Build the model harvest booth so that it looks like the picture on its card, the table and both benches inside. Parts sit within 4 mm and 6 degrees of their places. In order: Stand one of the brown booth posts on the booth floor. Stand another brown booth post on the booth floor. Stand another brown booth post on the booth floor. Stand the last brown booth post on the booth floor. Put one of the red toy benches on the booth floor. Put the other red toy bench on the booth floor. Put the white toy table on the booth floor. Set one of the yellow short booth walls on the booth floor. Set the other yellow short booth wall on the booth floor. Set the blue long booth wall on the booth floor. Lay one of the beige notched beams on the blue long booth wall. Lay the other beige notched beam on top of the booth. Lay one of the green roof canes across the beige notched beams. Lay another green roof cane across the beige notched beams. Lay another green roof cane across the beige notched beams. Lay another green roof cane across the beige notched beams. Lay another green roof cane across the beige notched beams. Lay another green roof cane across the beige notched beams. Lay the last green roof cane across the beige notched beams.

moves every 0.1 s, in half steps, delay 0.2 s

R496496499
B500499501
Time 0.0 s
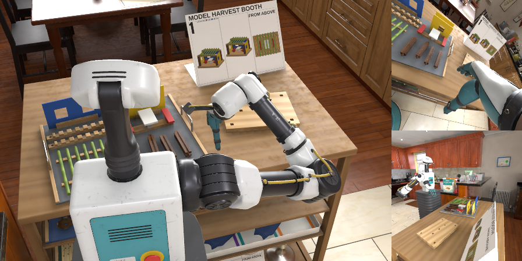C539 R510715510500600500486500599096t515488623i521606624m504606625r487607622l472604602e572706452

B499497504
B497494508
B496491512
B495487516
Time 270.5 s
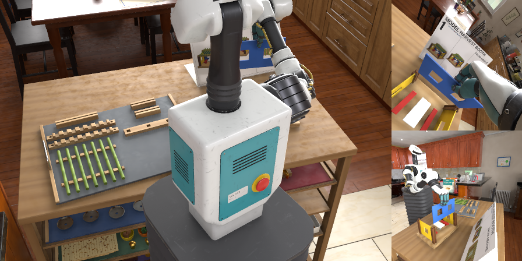C539 R555701621501600505470496595000t516542624i520555625m505553625r488550621l472551609e570685523

R498506496t498530485i499479490m500493497
R500504497
R500502497
Ri497482491r500495498
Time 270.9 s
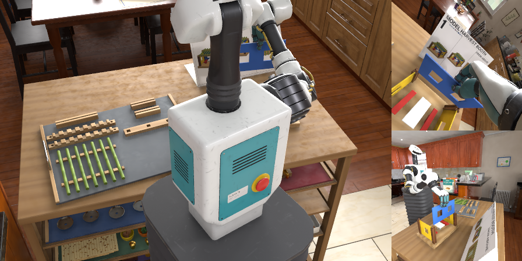C539 R555704621502600505470496595000t516541624i522555625m504553625r488551622l472551609e570686522

hold
Rt498531483i495485493m500493496l501498499
Rt499533483i493491497l502498499
Ri494489495m500494497r501494497
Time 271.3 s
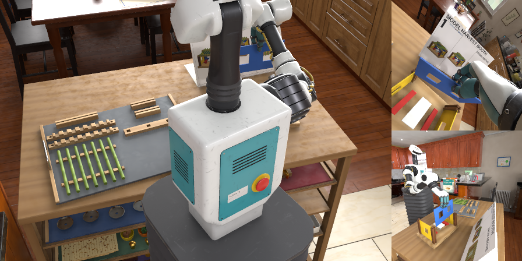C539 R555704622502600505470496595000t515539625i526553625m504553625r487552622l472551609e570686522

Rt501531484i498480490l500499500
Ri498477489r501496498l499500500
R501496496
hold
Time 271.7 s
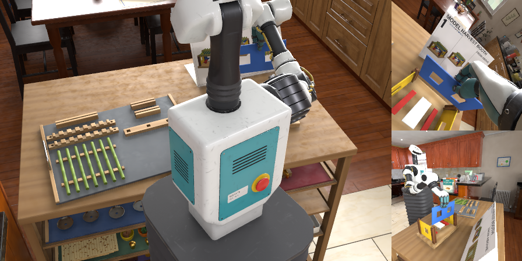C539 R555704622502600505470496595000t514541624i521556626m504553625r487550621l473550609e570686522

hold
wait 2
R498492496t502530485i498479490m501493496
hold
R498490496
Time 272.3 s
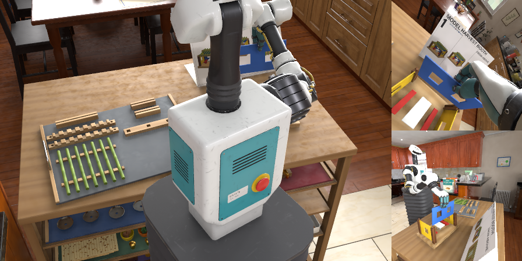C539 R555704621502600505470496595000t514541624i521556626m504553625r487551621l472550609e570686522

R497490495502500501500
R497492495504502501500
R497496495506502502500
R497496495506502502500
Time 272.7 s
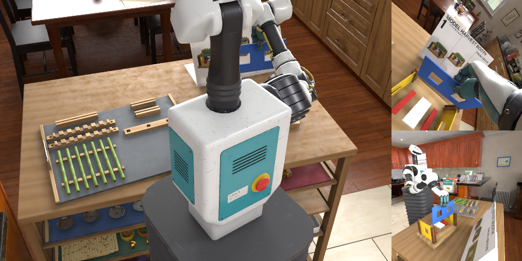C539 R555703621501600506470495595000t514541624i522556626m504553625r488551621l472550609e571687522

R498496496505502504500
R498498496
R500500497502500504500t503530485
R500500497
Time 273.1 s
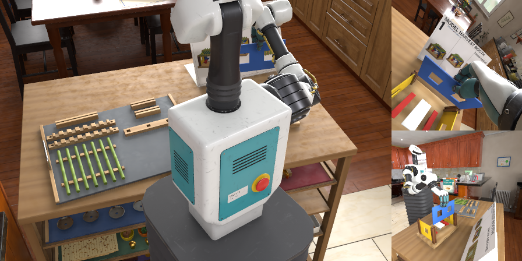C539 R554703621499600509472491596000t514541624i522556626m504553625r488551621l472550609e573688520

R502498497
hold
hold
R498496496
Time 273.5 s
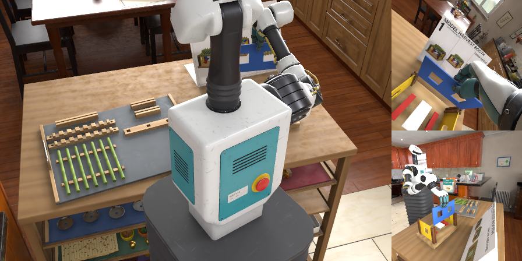C539 R554704621498600510472490595000t514541624i522556626m504553625r488551621l472550609e574688520

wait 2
R500498497
R500500497
R498502496t504530485m500493497
R498502496
R498502496
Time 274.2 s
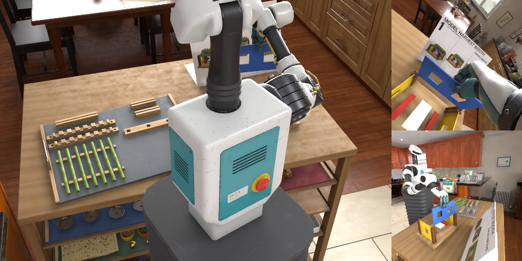C539 R554705621498600510472490595000t515541624i522556626m504553625r488551621l472550609e574688520

R501502496499500502500
R502502497500500503500
R502502497500500503500
R502502497499500504500
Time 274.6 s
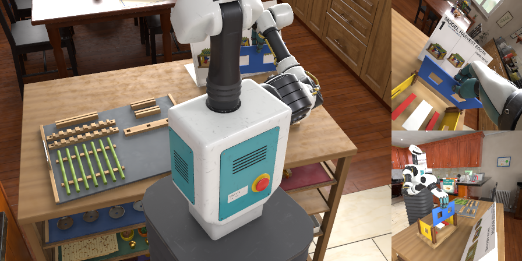C539 R554706621497600509472490596000t515541624i522556626m503553625r488551621l472550609e574688519

R502500497
R502500497500500503500
R501500496
hold
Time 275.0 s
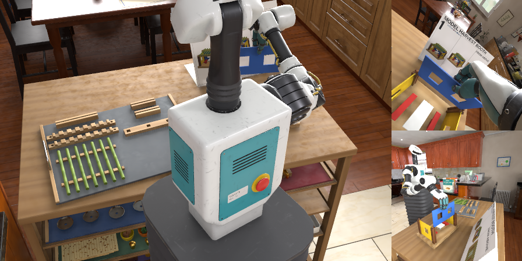C539 R555708621495599509472490596000t515541624i522556626m503553625r488551621l472550609e576688519

R498496496
Rt505530485i497478489
hold
R500498497
R500500497
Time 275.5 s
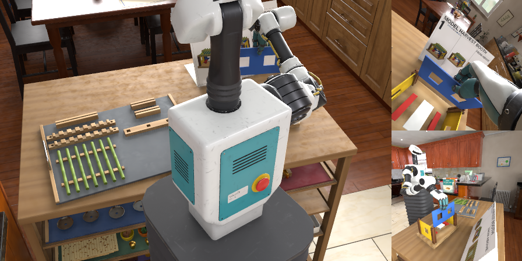C539 R555708621494599509472490596000t515541624i522556626m503553625r488551621l472550609e576688519

R500504497
R498506496
R498508496
R500508497
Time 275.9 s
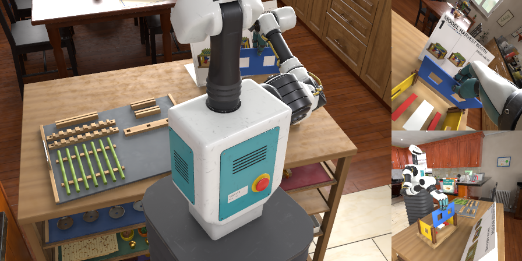C539 R555709621494599509472490596000t515541624i523555626m503553625r488551621l472550609e576689518

R500508497
R500506497
R498506496
R498506496
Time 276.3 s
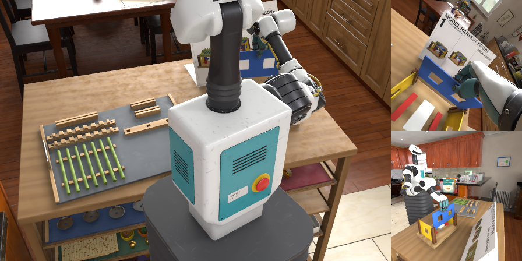C539 R555712621494599509472490596000t515541624i523555626m503553625r488551621l472550609e576690518

R498506496
R500508497
R500508497
R500506497
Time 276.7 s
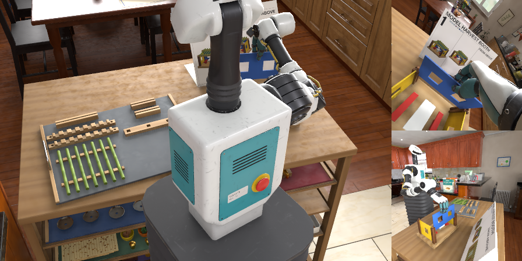C539 R555714621494599509472490596000t515541624i523555626m503553625r488551621l472550609e575691517

R498506496
R498508496
R500508497
R500508497
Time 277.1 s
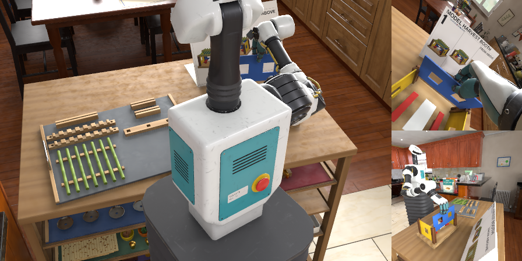C539 R555717621494599509472490596000t515541624i523555626m503553625r488551621l472550609e575691517

R498508496
R498508496
R498508496
R500506497
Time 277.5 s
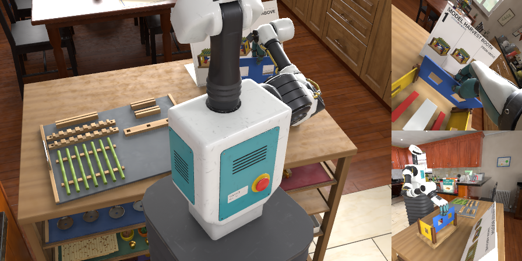C539 R555720622494599509472490596000t515541624i523555626m503553625r488551621l472550609e575692516

R498506499
R498506499
R500506497
R501508496
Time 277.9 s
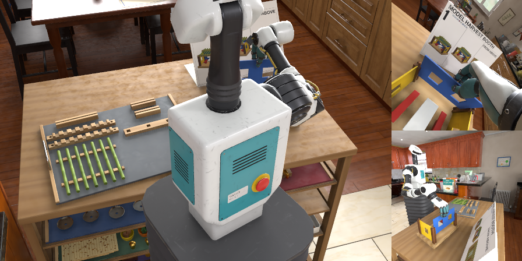C539 R555722622494599509472490596000t515541624i523555626m503553625r488551621l472550609e574693516

R499508494t505530485i497477489
R498508496
R498506496
R500506497
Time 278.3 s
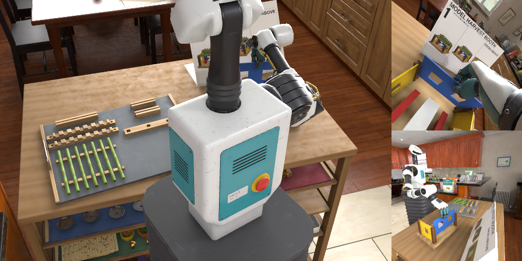C539 R555724622494599509472490596000t515541624i521555626m503553625r488550621l472550609e574694516

R500508497
R498508496
R498508496
R498506496
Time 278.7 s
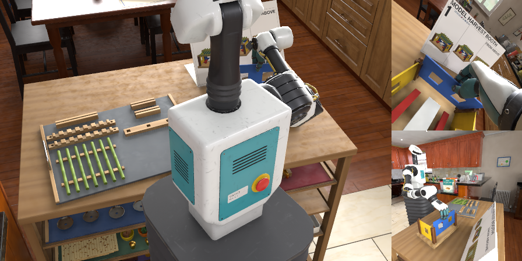C539 R555727622494599509472490596000t515541624i520555625m503553625r488550621l472550609e573694515

R500506497
R500508497
R497508498
R498506496
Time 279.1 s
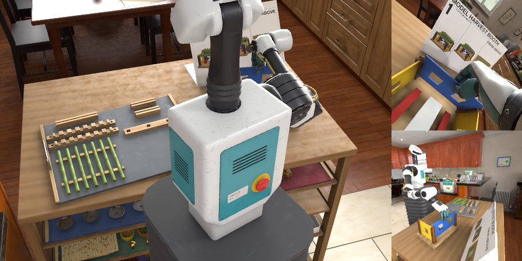C539 R555729622494599509472490595000t515541624i520555625m503553625r488550621l472550609e573695515

R500506497
R500508497
R500508497
R498506496
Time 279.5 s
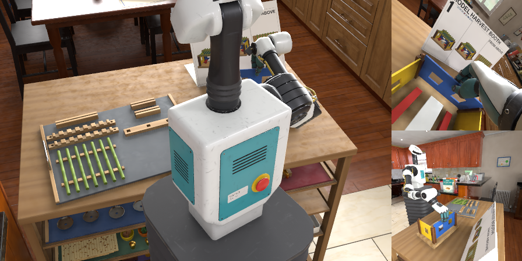C539 R555732622494599509472490596000t515541624i520555625m503553625r488550621l472550609e572696515

R498506496
R498506496
R499506494
R501506496
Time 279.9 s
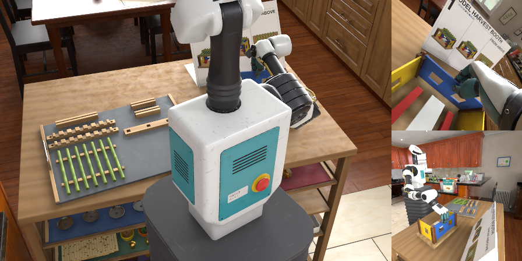C539 R555734622494599509472490596000t515541624i520555625m503553625r488550621l472550609e572696514

R500504497
hold
hold
Rt502517493i500487494m501496498r500498499
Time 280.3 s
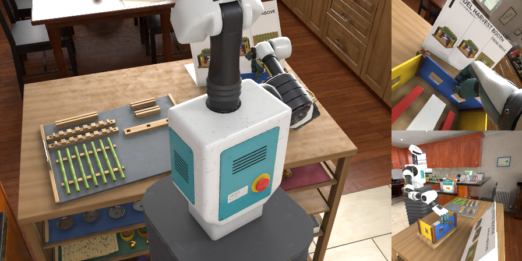C539 R555736622494599509472489595000t515541624i520555625m503553625r488550621l472550609e571697514

Rt500502500i500499500m500499500r500499500
Rt500498500i500502500m500502500r500502500l500502500
Rt500497500i500504500m499504500r500504500l500504500
Rt500491500i500510500m500511501r500510500l499513500
Rt500481499i500517499m500516500r500517500l499520501
Rt500485500i501512500m501513500r500513500
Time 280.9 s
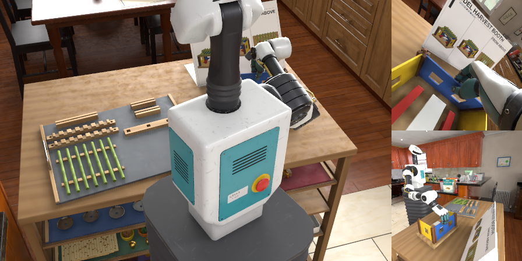C539 R555736621494599509472490596008t515536625i520560626m503558625r487555621l472555609e571697514

Rt500492500i501506500r500510500l501510500
Ri501500500r500506500l501505500
hold
R500494497
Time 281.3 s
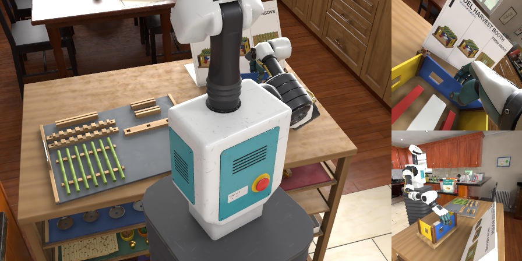C539 R555736621494599509472490596034t515522625i521572625m504571625r487570621l472572609e571697514

R500490497
R498482496
R498472496
R498462496
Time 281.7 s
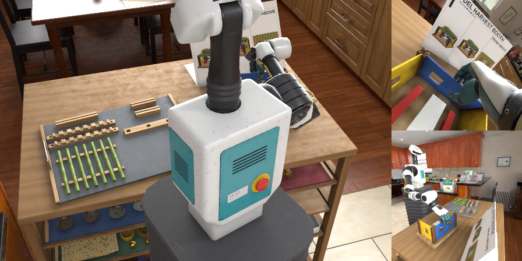C539 R555735621494599509472490596034t515522625i521571625m504571625r487572621l473574609e572697514

R499450494
R500440490
R500430487
R498434486
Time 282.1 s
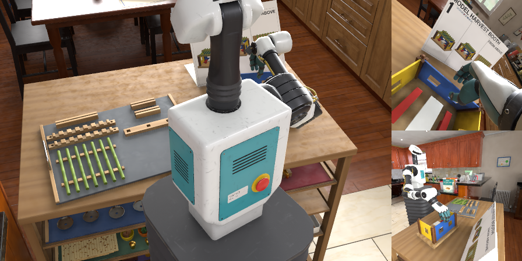C539 R555727621494599509472490596034t515522625i521571625m504571625r487572621l473574609e575694515

R500448487
R500470490
R501486496
hold
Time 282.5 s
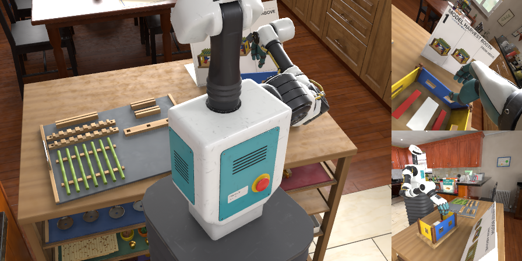C539 R555716619495599509472489596034t515522625i521571625m504571625r487572621l473574609e578692515

R498496499
hold
B500500502
B500500509
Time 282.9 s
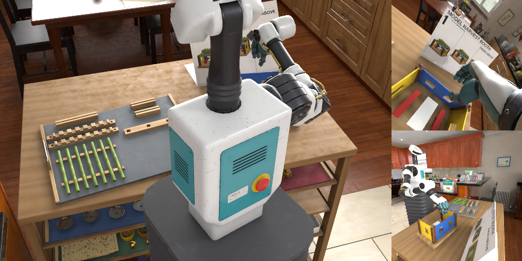C539 R555715619494599509472490596034t515522625i521571625m504571625r487572621l473574609e578691515

B500500519
B500500530
B500500541
B500500551
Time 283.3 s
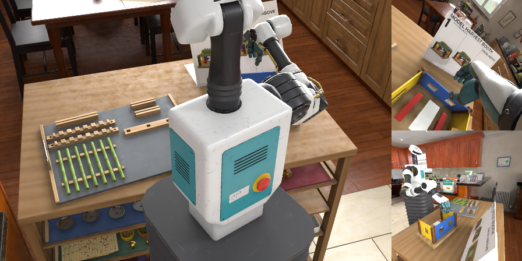C539 R548715621494599509468490594034t515522625i521571625m504571625r487572621l473574609e574691519

B500500558
B500500566
B500500570
B500500575
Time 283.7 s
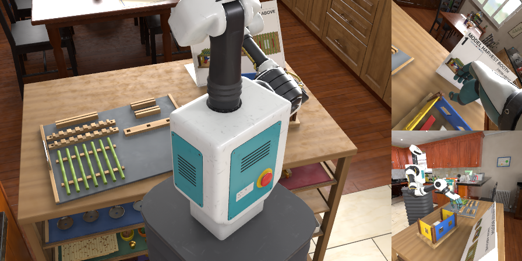C539 R516715625493599508454490588034t515522625i521571625m504571625r487572621l473574609e557691529

B500500578
B500500578
B500500578
B500500576
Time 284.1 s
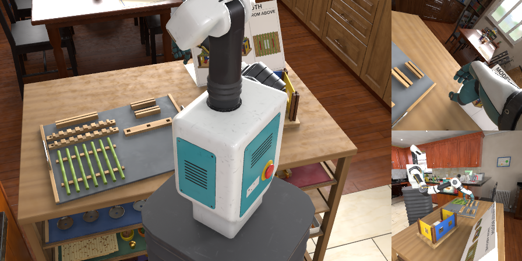C539 R465715620491599506432490573034t515522625i521571625m504571625r487572621l473574609e532691537

B500500572
B500500565
B500500559
B500500551
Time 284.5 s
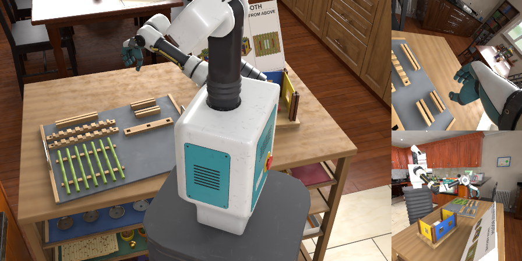C539 R428715608490599504420490558034t515522625i521571625m504571625r487572621l473574609e508691540

B500500542
B500500533
B500500521
B500500510
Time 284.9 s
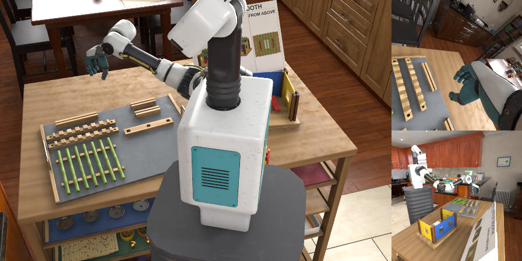C539 R403715594490599502412490546034t515522625i521571625m504571625r487572621l473574609e493691539

hold
hold
hold
hold
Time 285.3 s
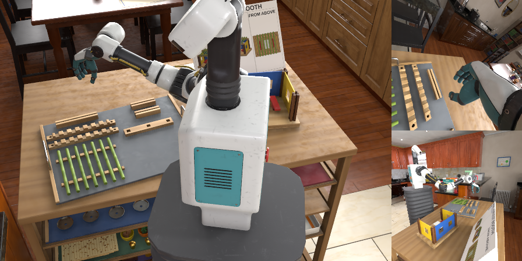C539 R398715591490599502411490543034t515522625i521571625m504571625r487572621l473574609e491691539

hold
R499500494500504500500
R498506490500506500500
R493516484500512497500
R489522481500518497500
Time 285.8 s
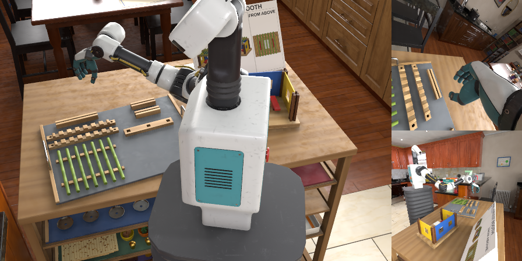C539 R398716590490599502412490546034t515522625i521571625m504571625r487572621l473574609e490692538

R485530478498524496500
R482538475498528496500
R478544470498532496500
R478544467498532496500
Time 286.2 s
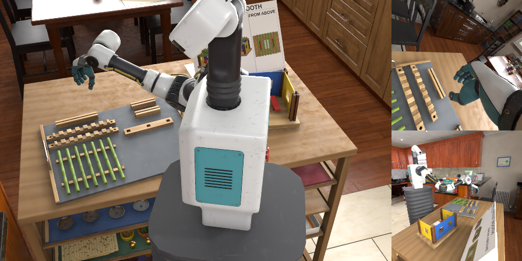C539 R395722587492600502419493558034t515522625i521571625m504571625r487572621l473574609e484698531

R477544468498532496500
R478546470499532494500
R480546471499532494500
R483544471498530496500
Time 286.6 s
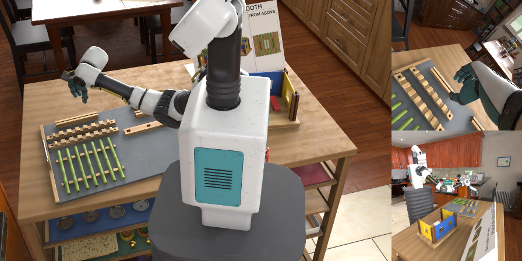C539 R390734580496600501437497578034t515522625i521571625m504571625r487572621l473574609e475702519

R486544476500524497500
R491542483500518497500
R493538489500512497500
R496536492500508500500
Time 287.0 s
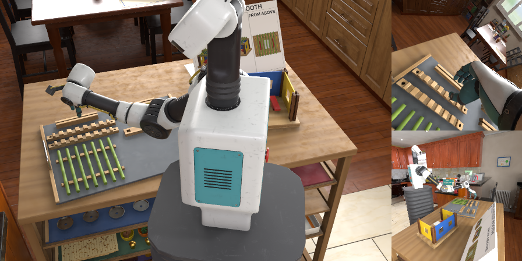C539 R386743576499600501451499587034t515522625i521571625m504571625r487572621l473574609e467703512

R499528494
R501520496500500500500
R501512498
R501506498
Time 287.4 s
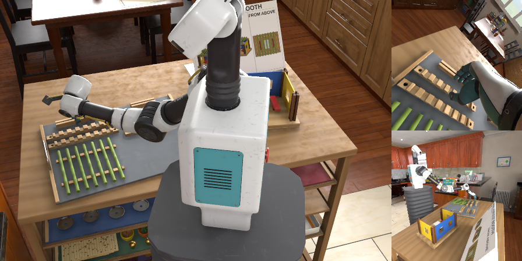C539 R385751575500600500455500589034t515522625i521571625m504571625r487572621l473574609e465702510

hold
R502498497
hold
R502496497
